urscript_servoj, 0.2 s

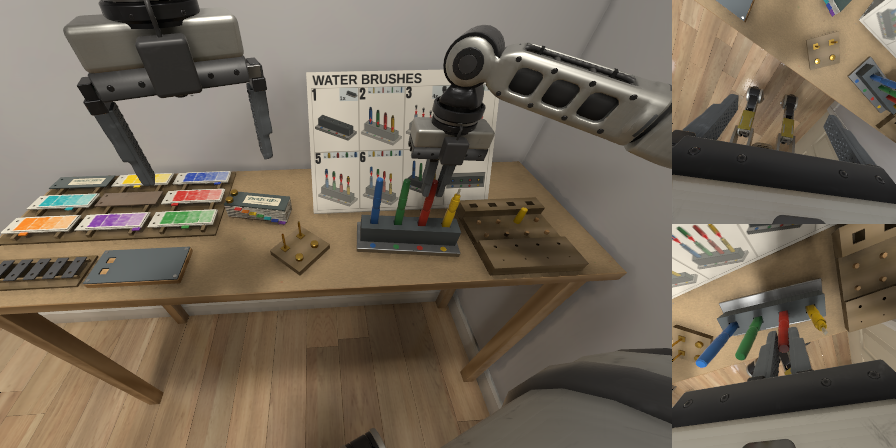R joints 74 72 -66 107 88 -99 62, 406 -355 142, 0 0 -100, -47 -89 0, 14. L joints 109 10 -80 85 108 -104 79, 403 -15 292, 0 0 -100, 0 -100 0, 110. Torso joints 373. Camera 114 -33 449, 65 -29 -71, -41 -91 0
servoj([1.2895, 1.2496, -1.1552, 1.8703, 1.5288, -1.7356, 1.0830]) # right
rq_move(224) # right
servoj([1.8966, 0.1707, -1.3992, 1.4780, 1.8789, -1.8167, 1.3746]) # left
rq_move(0) # left
set_torso([0.373])

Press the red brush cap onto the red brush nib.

rq_move(189) # right
